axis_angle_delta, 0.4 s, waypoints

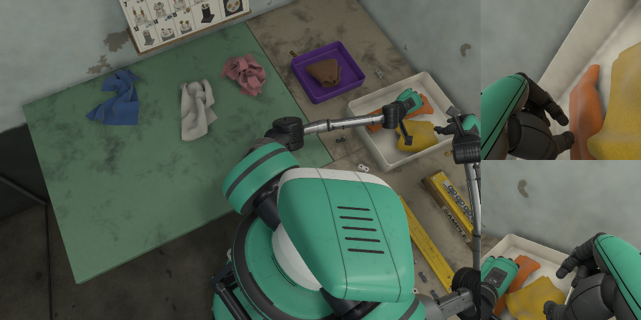R 602 38 1075, 14 50 -86, 99 -12 9, 18, tips 15 23 124, 15 70 126, 7 44 74, -10 40 66, -21 39 59. L 716 190 864, 39 30 -87, -92 20 -35, 1, tips 15 -36 124, 16 -59 126, 6 -44 74, -9 -40 66, -21 -39 59. Base. Camera -184 -25 2042, 23 31 -92, 80 -60 0

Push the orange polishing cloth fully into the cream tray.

right position: -0.1 0.0 0.1; rotation: -0.61 0.75 0.26 0.5; gripper: 1.9; thumb: 0.0 0.0 0.0; index: 0.0 0.0 0.0; middle: 0.0 -0.1 -0.1; ring: 0.0 0.0 0.0; little: 0.0 0.0 0.0
left position: 0.3 -0.2 -1.5; rotation: -0.62 -0.15 -0.77 0.7; gripper: 0.2; thumb: 0.0 0.0 0.0; index: 0.0 0.0 0.0; middle: 0.0 0.0 0.0; little: 0.0 0.0 0.0
base: 0.0 0.0 0.0
